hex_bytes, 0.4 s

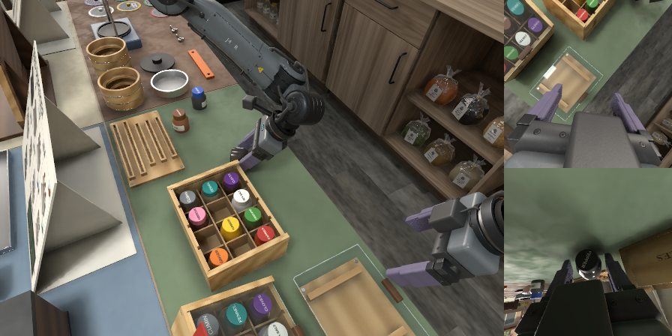R -14 591 530, -61 79 6, -10 0 -99, 62. L 246 447 215, -36 91 23, 54 0 84, 94. Base. Camera 1415, 1 77 64, 100 -1 0

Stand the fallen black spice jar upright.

807805807800800800621800800800800800800000800800800
